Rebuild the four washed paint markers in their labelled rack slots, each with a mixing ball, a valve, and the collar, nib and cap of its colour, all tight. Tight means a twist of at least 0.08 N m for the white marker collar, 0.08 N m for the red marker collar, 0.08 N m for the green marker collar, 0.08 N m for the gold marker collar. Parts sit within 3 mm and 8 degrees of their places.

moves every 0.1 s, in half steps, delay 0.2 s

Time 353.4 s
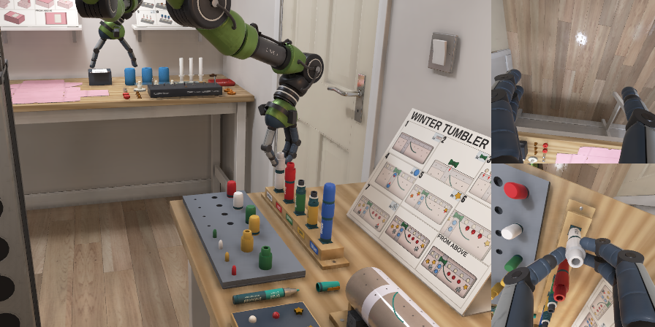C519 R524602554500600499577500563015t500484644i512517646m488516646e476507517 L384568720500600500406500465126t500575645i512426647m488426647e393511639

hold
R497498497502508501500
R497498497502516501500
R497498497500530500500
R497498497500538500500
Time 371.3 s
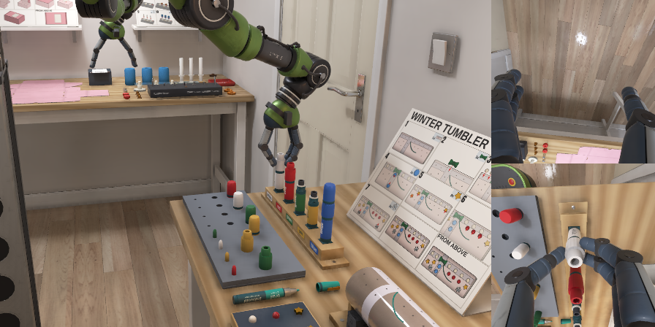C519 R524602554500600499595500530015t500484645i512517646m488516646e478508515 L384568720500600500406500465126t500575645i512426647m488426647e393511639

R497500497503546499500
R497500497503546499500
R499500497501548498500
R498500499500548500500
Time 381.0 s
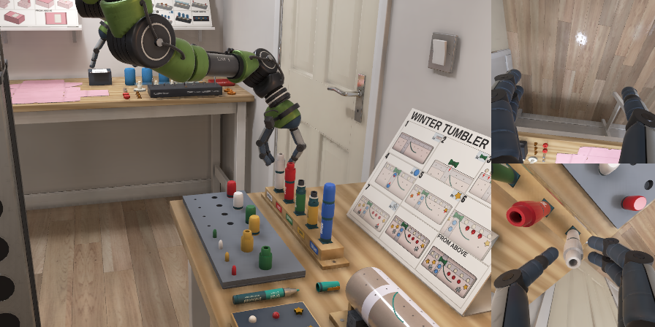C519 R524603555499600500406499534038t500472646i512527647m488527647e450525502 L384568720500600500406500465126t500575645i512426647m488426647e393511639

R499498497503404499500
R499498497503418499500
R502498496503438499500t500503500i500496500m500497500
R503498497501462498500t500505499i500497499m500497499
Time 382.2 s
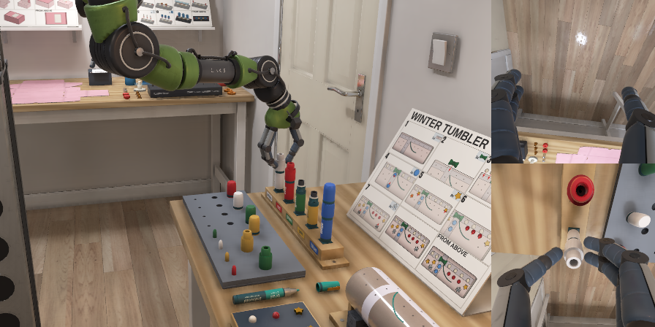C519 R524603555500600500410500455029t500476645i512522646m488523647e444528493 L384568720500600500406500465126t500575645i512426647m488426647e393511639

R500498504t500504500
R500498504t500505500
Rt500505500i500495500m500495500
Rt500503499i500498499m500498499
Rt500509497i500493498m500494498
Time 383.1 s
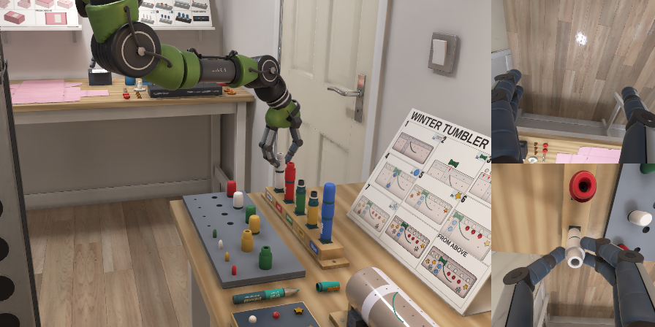C519 R525603556500600500410500456017t500483645i512517646m488517646e444528493 L384568720500600500406500465126t500575645i512426647m488426647e393511639

R499498497500504500500m500489496
R499498497500510500500
R500498496500520500500
R501498494501532498500
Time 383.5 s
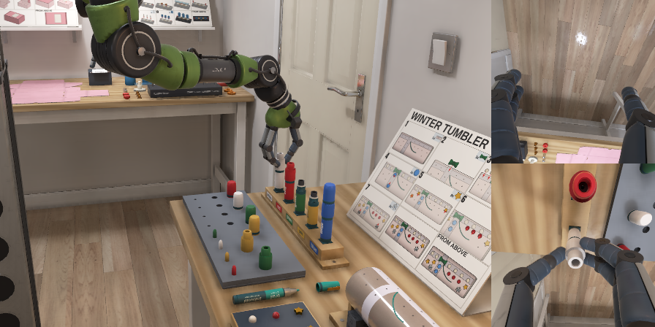C519 R525602556500600500410500456016t500484644i512517646m488517646e444528493 L384568720500600500406500465126t500575645i512426647m488426647e393511639

R499498493501540498500
R499498493501544498500
R499500493500544500500
R501500494500546500500
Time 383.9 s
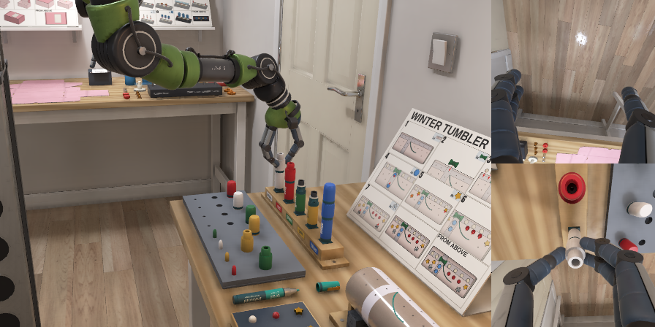C519 R525603555500600500404500471016t500484644i512517646m488516646e444528494 L384568720500600500406500465126t500575645i512426647m488426647e393511639

R500500496500546500500
R500500496500546500500
R499500497500544500500
R499500497500544500500
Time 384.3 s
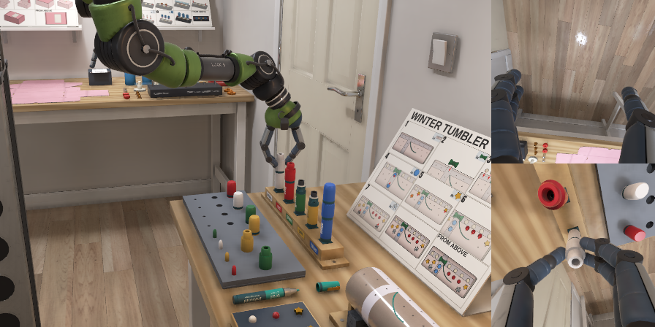C519 R525603555500600500400500498016t500484644i512517646m488516646e446527496 L384568720500600500406500465126t500575645i512426647m488426647e393511639

R497500497500544500500
R498498495500546500500
R498498495498546499500
R498498495498546499500
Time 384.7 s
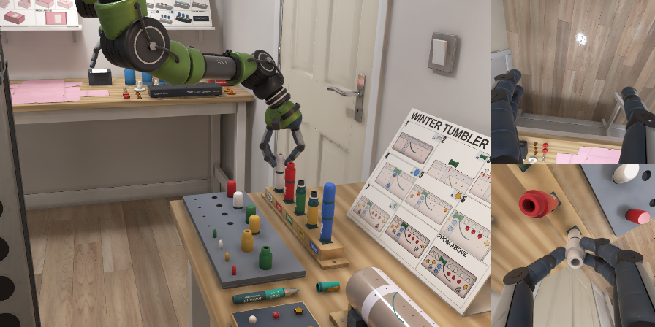C519 R525603555500600501403500525016t500484644i512517646m488516646e448526499 L384568720500600500406500465126t500575645i512426647m488426647e393511639

R499498497500544500500t500515494i500487495m500487496
R499498497500544500500t500517493i500485494m500486495
R497498497500546500500t500518492i500484494m500484494
R497498497500546500500
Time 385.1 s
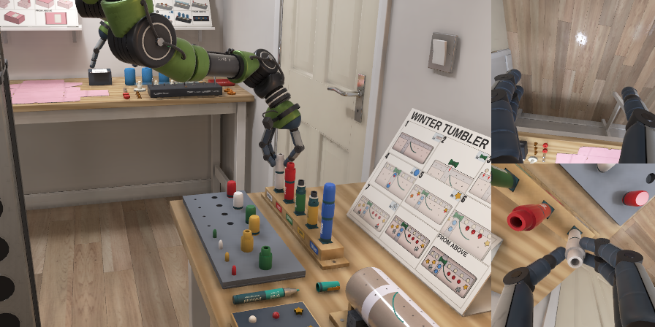C519 R525603554501600500413500550015t500484644i512516646m488516646e451525503 L384568720500600500406500465126t500575645i512426647m488426647e393511639

R497498497500546500500
R498498495499546502500
R498498495499542502500
R500498496500536500500
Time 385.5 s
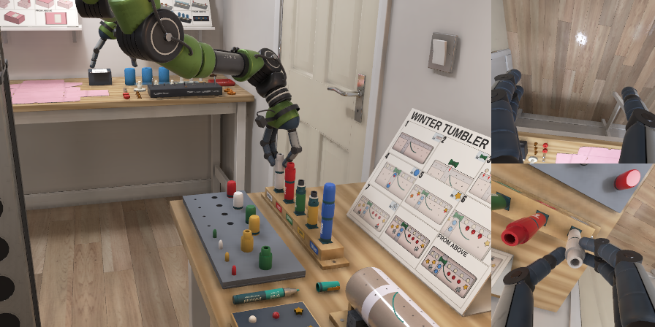C519 R525603554501600501430500571015t500484644i512516646m488516646e454523506 L384568720500600500406500465126t500575645i512426647m488426647e393511639

R500498496500526500500
hold
hold
Ri500488495m500482493
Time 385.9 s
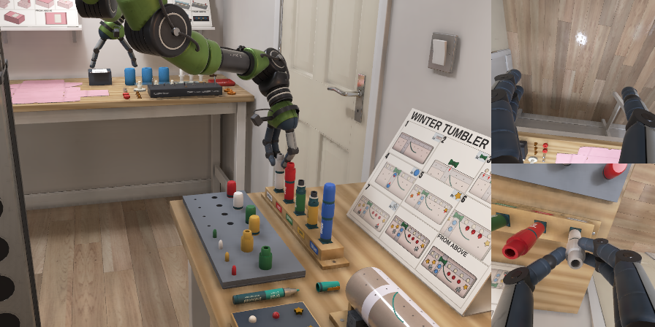C519 R525603554500600500447500585015t500484644i512514646m488518646e457520509 L384568720500600500406500465126t500575645i512426647m488426647e393511639

hold
hold
hold
hold
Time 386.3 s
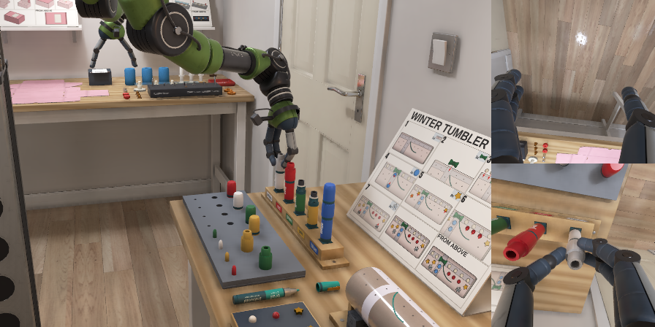C519 R525603554500600500449500586014t500484644i512514646m488518646e458520510 L384568720500600500406500465126t500575645i512426647m488426647e393511639

hold
hold
hold
hold
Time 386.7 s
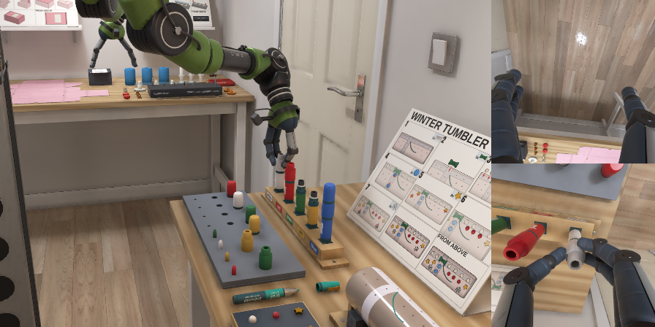C519 R525603554500600500449500586014t500484644i512514646m488518646e458520510 L384568720500600500406500465126t500575645i512426647m488426647e393511639

R498500499500512500500
R496500498500522500500
R498500499500528500500
R499498497500530500500
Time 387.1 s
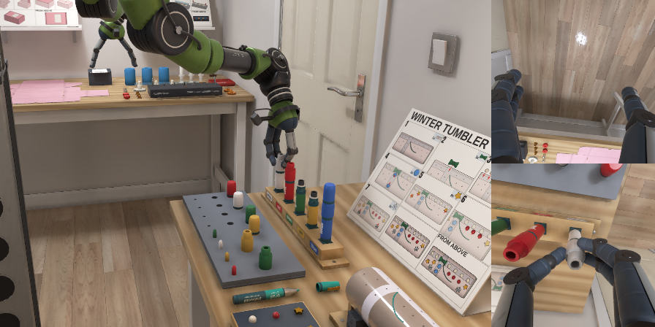C519 R525603554500600500452500588014t500484644i512513645m488518646e458520510 L384568720500600500406500465126t500575645i512426647m488426647e393511639

R499498497498532499500
R499498497500530500500i500490496m500480492
R501498498500522500500
hold
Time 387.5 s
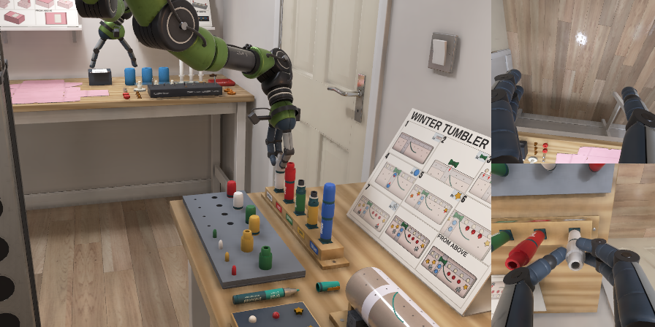C519 R524603554500600500468500595014t500484644i512512645m488518646e461518512 L384568720500600500406500465126t500575645i512426647m488426647e393511639

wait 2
Rt500513495i500494498m500484495
Rt500505498i500498499m500494498
Rt500499500i500501500m500501500
Rt500498500i500502500m500502500
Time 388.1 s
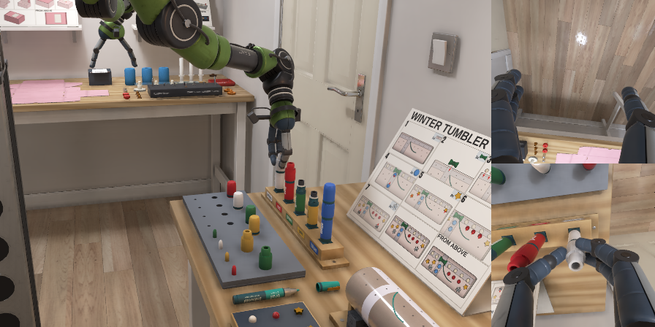C519 R524603554500600500474500597013t500484644i512511645m488518646e462517513 L384568720500600500406500465126t500575645i512426647m488426647e393511639

Rt500497500i500504500m500502500
Rt500496500i500505500m500503500
Rt500491501i500513501m500507500
Rt500493501i500515502m500505500
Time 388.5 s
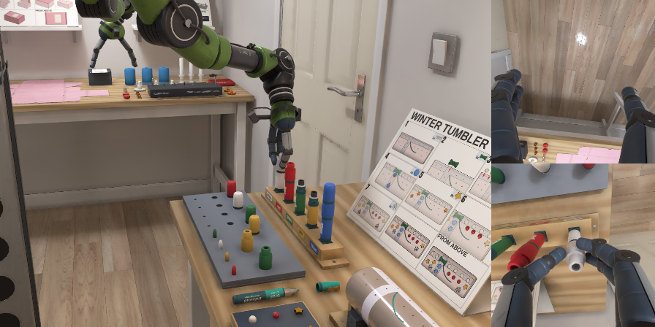C519 R525603554500600500475500597018t500482644i512513645m488521647e462517514 L384568720500600500406500465126t500575645i512426647m488426647e393511639

Ri500511502m500503500
Ri500504501
Rt500499500
hold
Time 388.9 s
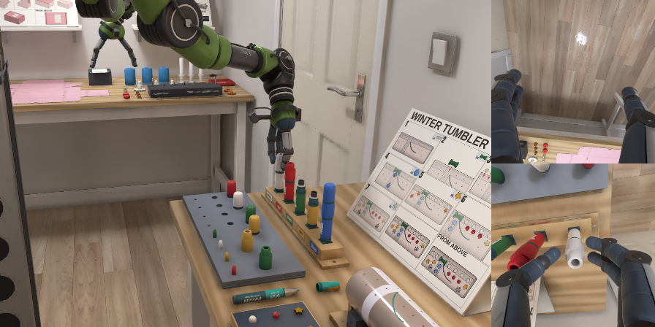C519 R525603554500600500475500597035t500474645i512526647m488527647e462517514 L384568720500600500406500465126t500575645i512426647m488426647e393511639

Rt500499500
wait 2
R497490497
R499482497
R499474497
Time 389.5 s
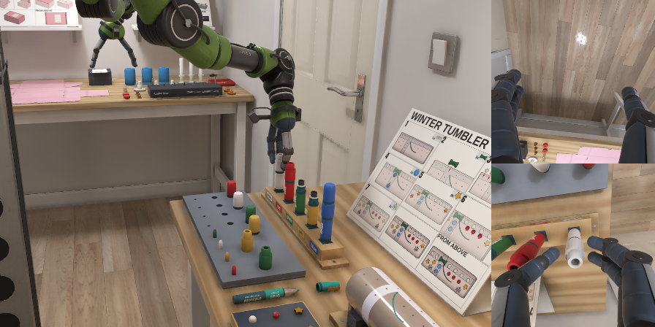C519 R525603554500600500475500597036t500473645i512527647m488527647e462517514 L384568720500600500406500465126t500575645i512426647m488426647e393511639

R499470497
R498464495
R499460493
R497462481
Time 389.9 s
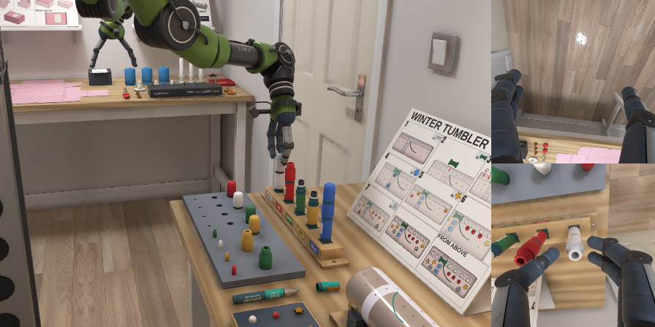C519 R525599554500600500475500597036t500473645i512527647m488527647e461518512 L384568720500600500406500465126t500575645i512426647m488426647e393511639

R496468468
R494476454
R491482444500496500500
R489492439500488500500
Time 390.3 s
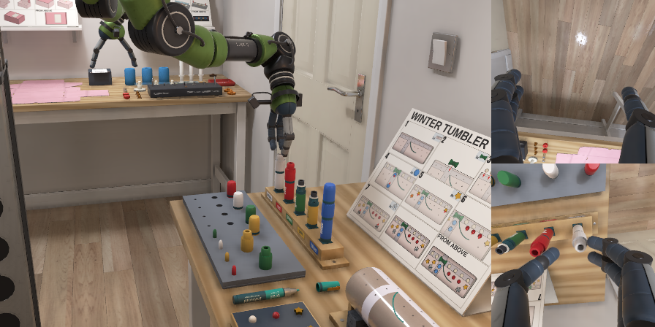C519 R524592551500600500475500597036t500473645i512527647m488527647e459520509 L384568720500600500406500465126t500575645i512426647m488426647e393511639

R488498436500482500500i500499500m500499500
R489500434500476500500
R488500432502474501500
R488500427501472503500
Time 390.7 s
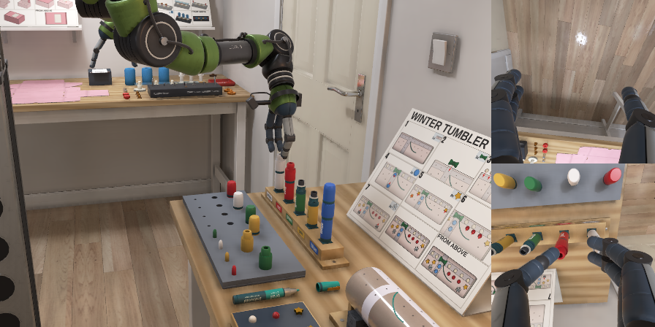C519 R523591541500600500468500595036t500473645i512526647m488526647e453524502 L384568720500600500406500465126t500575645i512426647m488426647e393511639

R488500427501472503500i500499500m500499500
R488500425500472500500t500501500
R488502425500472500500
R487502423502470501500
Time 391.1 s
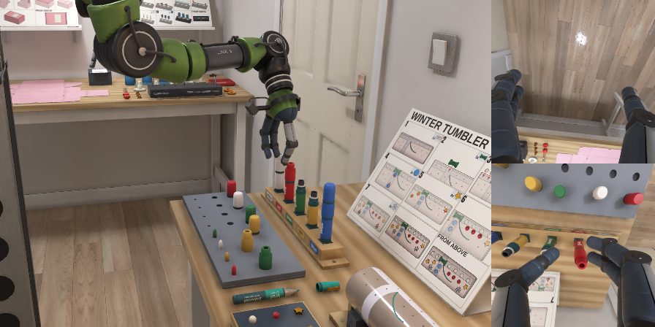C519 R521591529498600501453498588035t500473645i512525647m488525647e445528493 L384568720500600500406500465126t500575645i512426647m488426647e393511639

R487502418502470501500i500499500m500499500
R487506418502470501500
R489512419502470501500
R490518422502470501500t500501500
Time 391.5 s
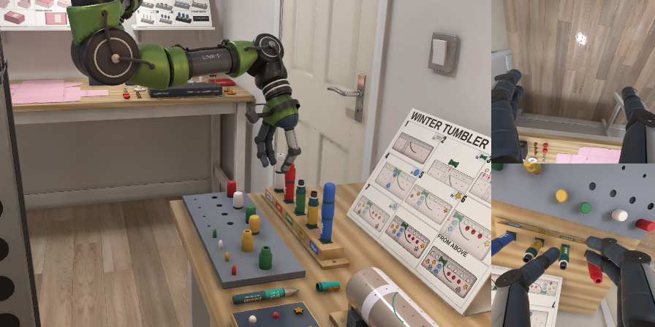C519 R519592516498600502438497578034t500474645i512525647m488525647e437530485 L384568720500600500406500465126t500575645i512426647m488426647e393511639

R490520422500470500500
R490524422501470498500
R490524422501470498500
R488526425502470501500
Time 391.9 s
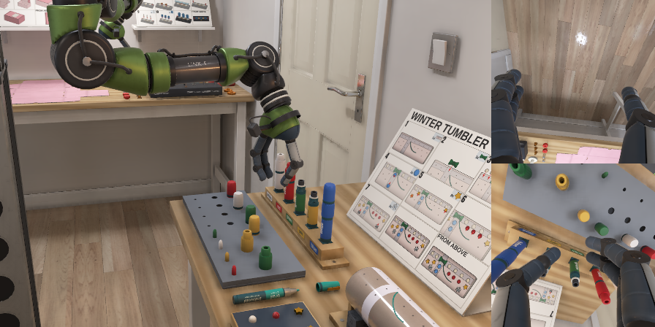C519 R517595502496600502425496565032t500475645i512524647m488524647e428531479 L384568720500600500406500465126t500575645i512426647m488426647e393511639

R489528428502470501500
R489528430500476500500
R488528432501484498500
R487528434
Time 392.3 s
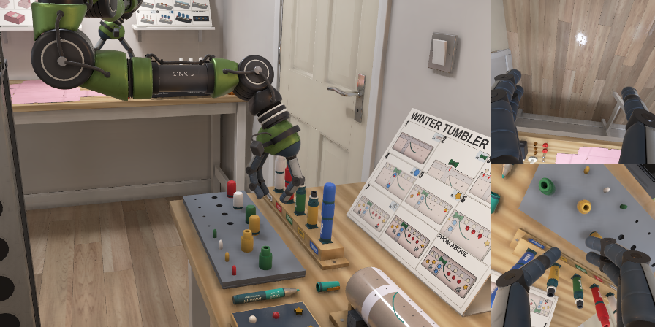C519 R516599490495600503414495551032t500475645i512524647m488524647e421530477 L384568720500600500406500465126t500575645i512426647m488426647e393511640

R486528435
R487526438
R488526441
R491532446
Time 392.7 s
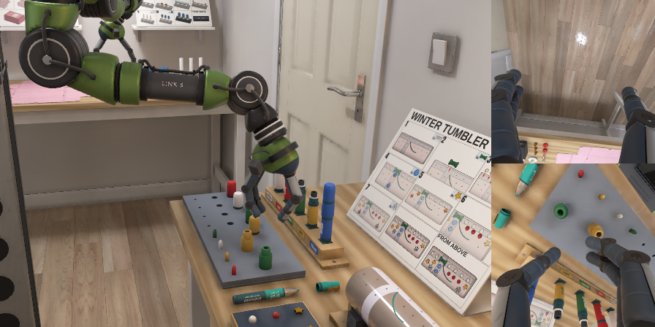C519 R514604479496600503412495546032t500475645i512524647m488524647e417530478 L384568720500600500406500465126t500575645i512426647m488426647e393511640

R493538456
R494542467
R497544477
R497544486
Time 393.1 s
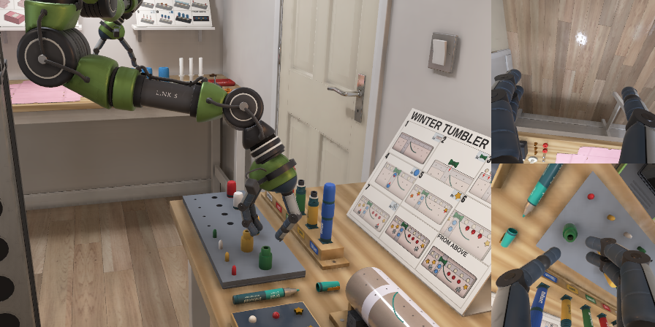C519 R513610470496600503412495546032t500475645i512524647m488524647e416530479 L384568720500600500406500465126t500575645i512426647m488426647e393511640

R499540493
R499536497
R499534497
R499530497
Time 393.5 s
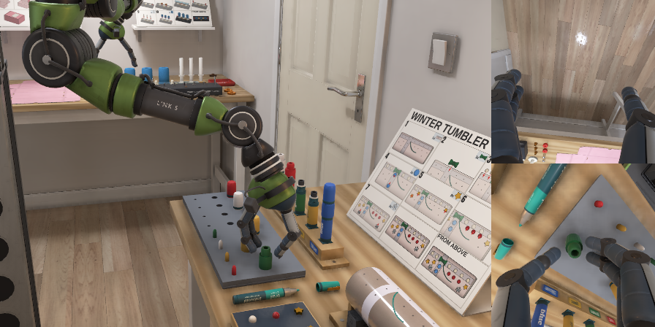C519 R512618468496600503412495546032t500475645i512524647m488524647e418530480 L384568720500600500406500465126t500575645i512426647m488426647e393511640

R499524497
R499516497
hold
hold
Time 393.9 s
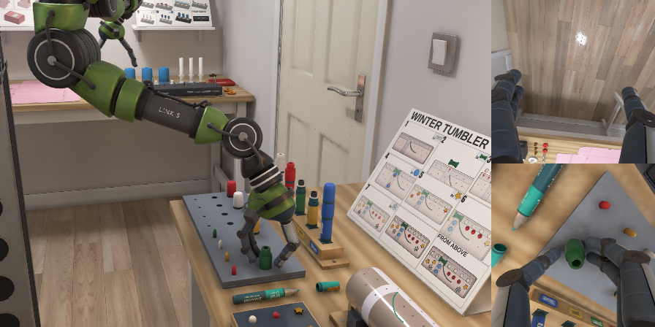C519 R512623468496600503412495546032t500475645i512524647m488524647e421530480 L384568720500600500406500465126t500575645i512426647m488426647e393511640

hold
R501500498t500503500i500497500m500497500
R500502500i500497499m500497499
Ri500497500m500496500
Rt500504500i500495500m500495500
Rt500504500
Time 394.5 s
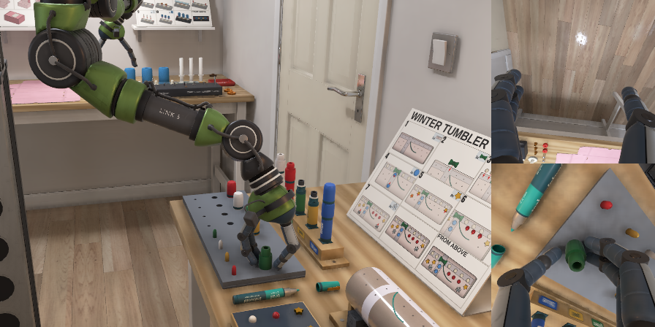C519 R512623468496600503412495547029t500477645i512523647m488523647e421530479 L384568720500600500406500465126t500575645i512426647m488426647e393511640

Rt500504500i500495500m500495500
Rt500501500i500499500m500498500
Rt500506498i500495498m500495498
Rt500511496i500492497m500492497
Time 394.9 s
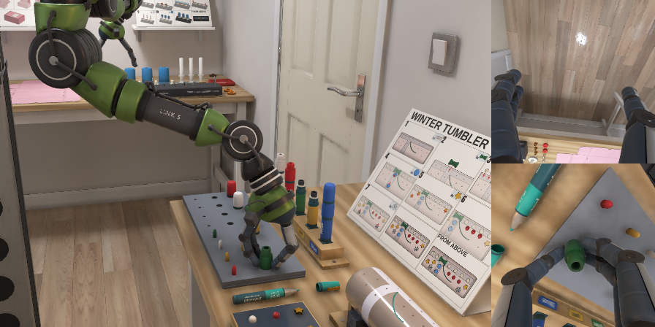C519 R512624468496600503412495546020t500481645i512518647m488518647e421530479 L384568720500600500406500465126t500575645i512426647m488426647e393511640

Rt500512495i500491496m500491496
Rt500511496i500491497m500491497
hold
hold
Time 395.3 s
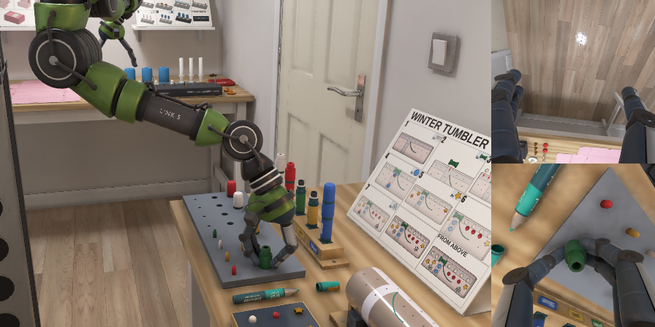C519 R512624468496600503412495546016t500483644i512517646m488516646e421530479 L384568720500600500406500465126t500575645i512426647m488426647e393511640

R501490498
R501482498
R501474498
R499474497
R499480497
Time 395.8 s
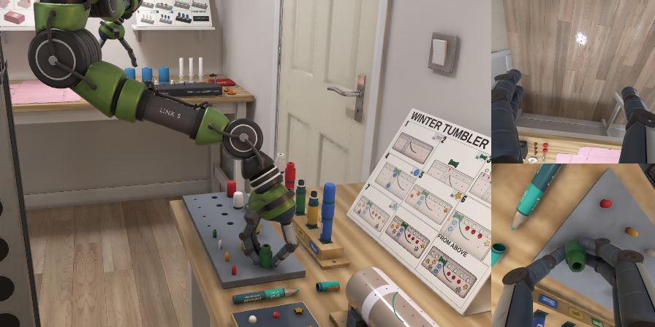C519 R513622468496600503412495547016t500483644i512517646m488516646e421530479 L384568720500600500406500465126t500575645i512426647m488426647e393511640

hold
hold
hold
R499490497
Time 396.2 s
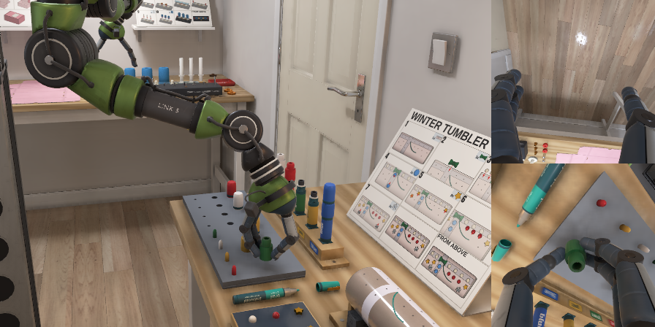C519 R513619468496600502412495546016t500483644i512517646m488516646e419530480 L384568720500600500406500465126t500575645i512426647m488426647e393511640

R499480497
R499468497
R499460497500498500500
R499452497500494500500
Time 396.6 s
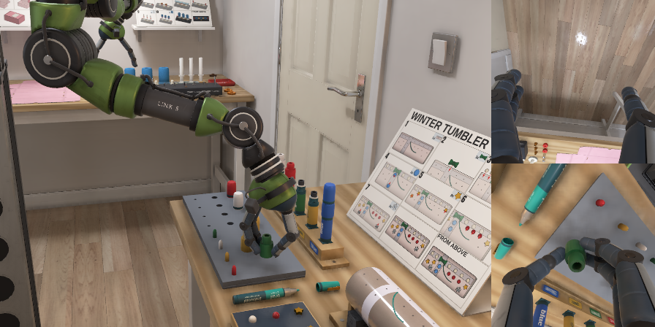C519 R513617468496600503412495546016t500483644i512517646m488516646e419530480 L384568720500600500406500465126t500575645i512426647m488426647e393511640

R500448500499490502500
R501446509501486503500
R504446521502482501500
R508452538502478501500
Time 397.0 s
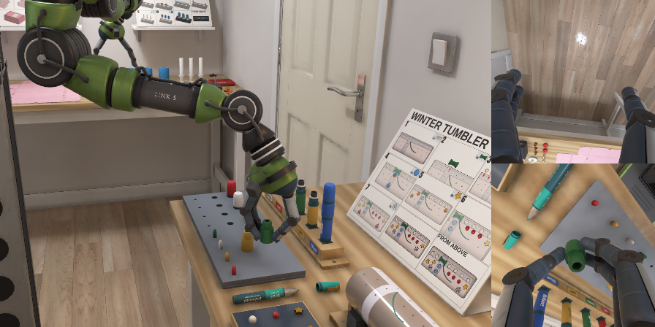C519 R513608469496600502410495543016t500483644i512517646m488516646e416530480 L384568720500600500406500465126t500575645i512426647m488426647e393511640

R512458553500476500500
R516468564500476500500
R518474571502474501500
R518480575502474501500
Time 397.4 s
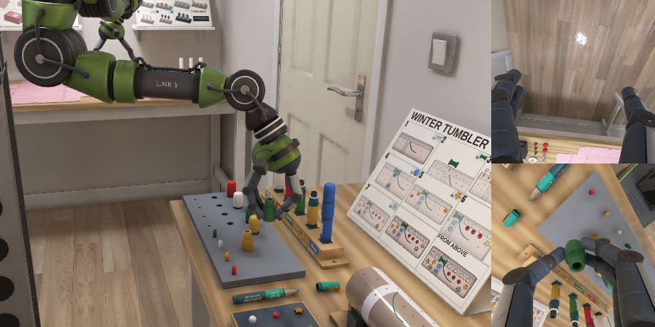C519 R514600476495600501405495531016t500483644i512517646m488516646e415530479 L384568720500600500406500465126t500575645i512426647m488426647e393511640

R517482577502474501500
R517484577502474501500
R518484575502472501500
R522486575502472501500
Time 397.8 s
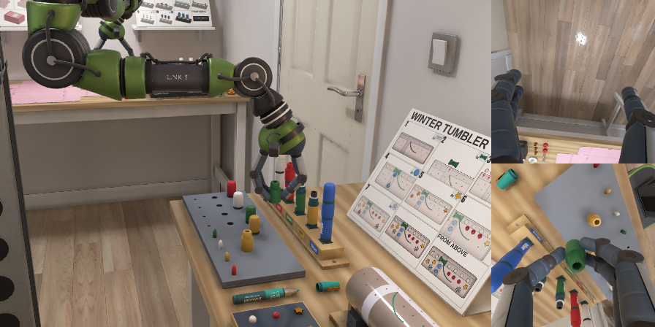C519 R517597489494600501401494516016t500483644i512517646m488516646e418530478 L384568720500600500406500465126t500575645i512426647m488426647e393511640

R529488574502474501500
R534494569502476501500
R538498564502476501500
R538500558502476501500
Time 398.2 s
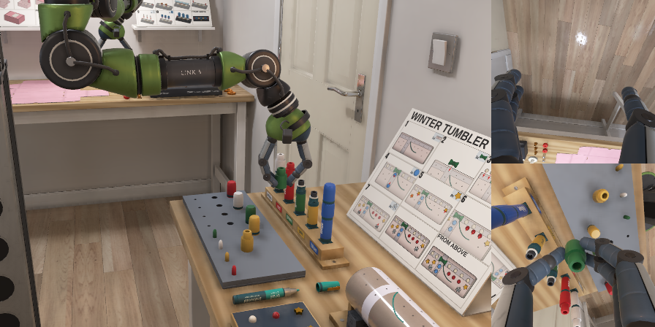C519 R522595503494600500400494500016t500483644i512517646m488516646e424531478 L384568720500600500406500465126t500575645i512426647m488426647e393511640

R541498552502478501500
R538498549502480501500
R534500547502484501500
R528502542
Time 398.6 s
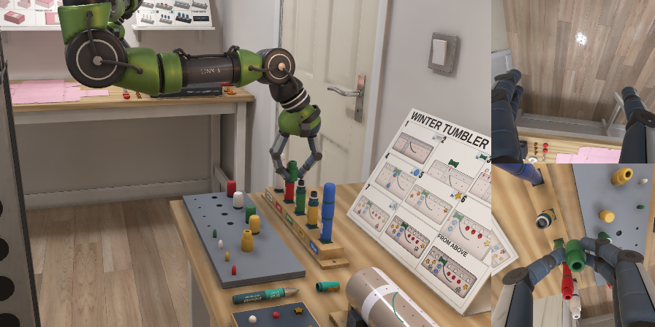C519 R529595513493600499401493486016t500483644i512517646m488516646e433530481 L384568720500600500406500465126t500575645i512426647m488426647e393511639

R524504534
R518510523
R510516513
R503514503501500498500
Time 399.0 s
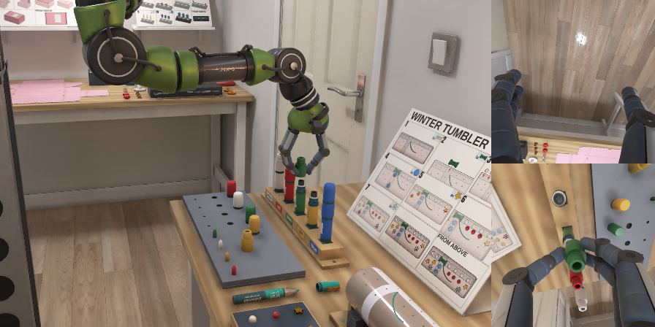C519 R534595520493600499402493480016t500483644i512517646m488516646e440530484 L384568720500600500406500465126t500575645i512426647m488426647e393511639

hold
hold
hold
R499504497
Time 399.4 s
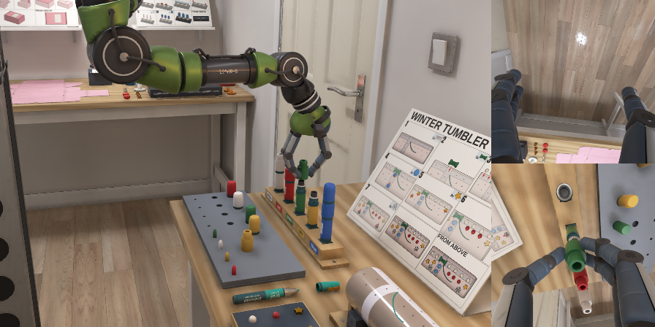C519 R535597522493600499402493480016t500483644i512517646m488516646e442529485 L384568720500600500406500465126t500575645i512426647m488426647e393511639

R497508497
R497512497
R497512497
R497512497
R497510497501500498500
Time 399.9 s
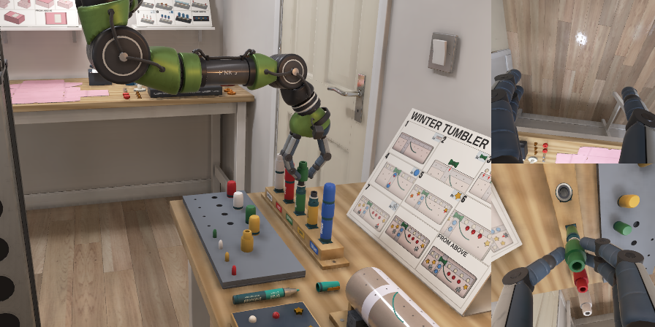C519 R535598522493600499402493480016t500483644i512517646m488516646e442529485 L384568720500600500406500465126t500575645i512426647m488426647e393511639

R497510497
R497510497
R499510497
R499508497
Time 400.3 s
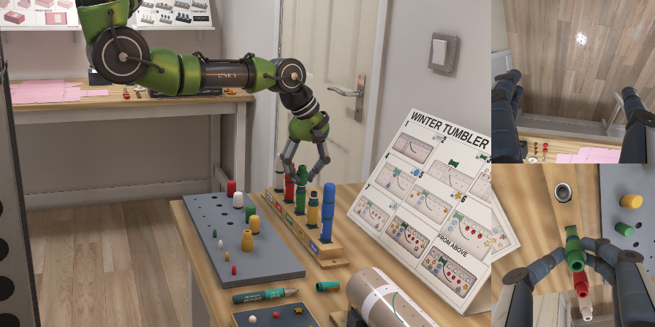C519 R534601521494600500402494480016t500483644i512517646m488516646e442529485 L384568720500600500406500465126t500575645i512426647m488426647e393511639

hold
hold
R499500497
hold
